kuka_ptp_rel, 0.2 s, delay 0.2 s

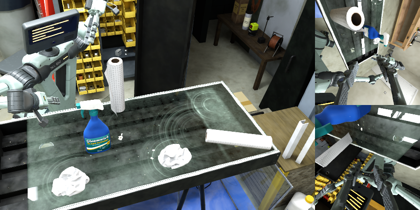R joints 158 68 -134 81 -20 114 -105, 395 -346 1132, -24 69 -68, -76 -57 -31, 40. L joints 154 27 -103 85 -21 71 -69, 402 -77 1281, 10 -68 -73, 71 -46 53, 58. Torso joints 274. Camera 1117 -935 1903, -31 68 -67, 89 45 4

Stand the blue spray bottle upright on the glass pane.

R: PTP_REL {A1 -6.13, A2 4.68, A3 5.46, A4 -0.17, A5 0.69, A6 -1.66, A7 5.18}
L: PTP_REL {A1 -0.13, A2 0.88, A3 0.49, A4 5.72, A5 -4.46, A6 -9.77, A7 10.53}
